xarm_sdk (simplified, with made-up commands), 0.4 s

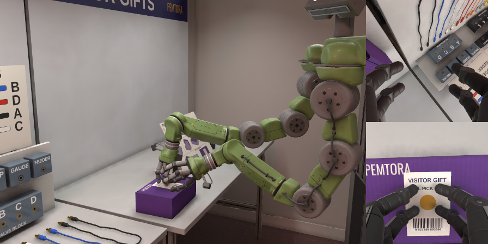R 666 -91 103, 20 -4 -98, -21 -98 0, 23, tips 18 -20 147, 18 20 147, -18 20 147, -18 -20 146. L 604 99 175, 88 20 -42, 14 75 65, 69, tips 18 43 146, 18 -42 146, -18 -43 147, -18 43 146. Base. Camera 304 1286 635, 20 -96 -20, -98 -20 0
right.set_servo_cartesian([666.4, -90.9, 103.2, -179.9, -12.0, -12.1])
right.set_gripper_position(158)
right.move_thumb(18.3, -19.8, 146.6)
right.move_index(18.4, 19.6, 146.6)
right.move_middle(-18.4, 20.1, 146.5)
right.move_ring(-18.4, -19.9, 146.5)
left.set_servo_cartesian([603.7, 98.7, 175.1, 122.9, 39.1, 125.1])
left.set_gripper_position(466)
left.move_thumb(18.5, 42.8, 146.3)
left.move_index(18.4, -42.3, 146.3)
left.move_middle(-18.4, -42.8, 146.8)
left.move_ring(-18.4, 42.9, 146.3)
base.move(0.0, 0.0, 0.0)

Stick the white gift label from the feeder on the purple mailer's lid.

right.set_servo_cartesian([634.0, -83.1, 114.9, -179.9, -12.1, -12.1])
right.move_thumb(18.3, -20.1, 146.6)
right.move_index(18.4, 19.5, 146.6)
right.move_middle(-18.4, 20.8, 146.9)
right.move_ring(-18.4, -20.9, 146.6)
left.set_servo_cartesian([604.0, 98.5, 174.8, 122.8, 39.1, 125.1])
left.set_gripper_position(469)
left.move_thumb(18.5, 42.5, 146.3)
left.move_index(18.4, -42.4, 146.2)
left.move_middle(-18.4, -42.6, 146.6)
left.move_ring(-18.4, 42.6, 146.2)
base.move(0.0, 0.1, 0.0)
